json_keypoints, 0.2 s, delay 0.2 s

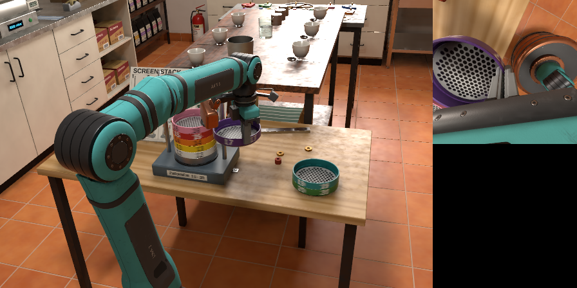R 482 69 221, 0 0 -100, -49 -87 0, 3. Base. Camera -422 -681 876, 62 61 -49, 67 -74 -6
{"arm": {"points": [481.2, 69.7, 340.8, 487.3, 79.2, 220.8, 476.1, 59.3, 220.8]}, "base": [0.0, 0.0, 0.000]}

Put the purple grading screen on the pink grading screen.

{"arm": {"points": [417.5, 180.4, 381.6, 422.4, 189.6, 261.6, 413.0, 171.9, 261.6]}, "base": [0.0, -0.1, 0.000]}
